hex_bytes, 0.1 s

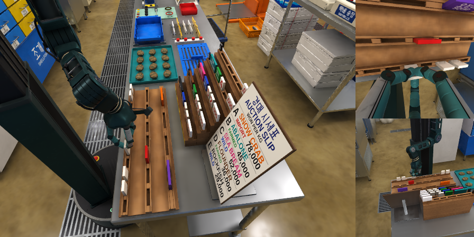R -188 543 368, 3 97 -25, -40 -22 -89, 3, tips 0 -7 151, 6 3 151, -13 8 153. Base. Camera 1411, -2 75 66, 100 3 0

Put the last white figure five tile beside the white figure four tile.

81881D784800800800EB2800800800800800800800800800800800800
